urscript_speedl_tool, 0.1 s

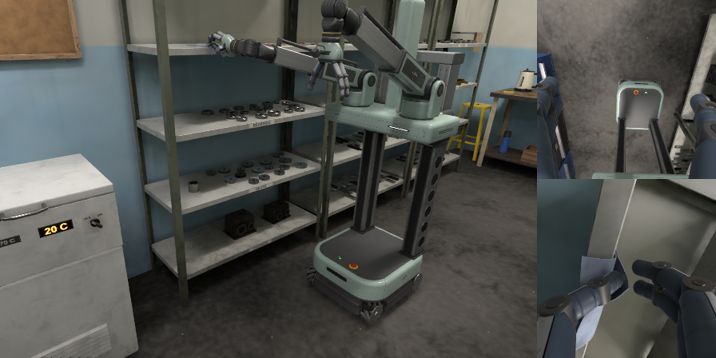R -243 64 1707, -71 -3 70, -23 -93 -28, 9, tips 0 -12 143, 12 14 145, -12 14 145. L 199 181 1220, 0 100 0, -64 0 77, 126, tips 0 75 145, 12 -74 147, -12 -74 147. Camera 1442, 1 38 92, 100 -2 0

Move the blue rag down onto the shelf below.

speedl(in_tool([0.000, 0.000, 0.000, 0.03, -0.02, 0.04]), a=5) # right
rq_move(229) # right
set_thumb([0.000, -0.053, 0.031]) # right
set_index([0.000, 0.041, 0.017]) # right
set_middle([0.000, 0.035, 0.019]) # right
speedl(in_tool([0.000, 0.000, 0.000, 0.00, 0.00, 0.00]), a=5) # left
rq_move(0) # left
set_thumb([0.000, 0.000, 0.000]) # left
set_index([0.000, 0.000, 0.000]) # left
set_middle([0.000, 0.000, 0.000]) # left
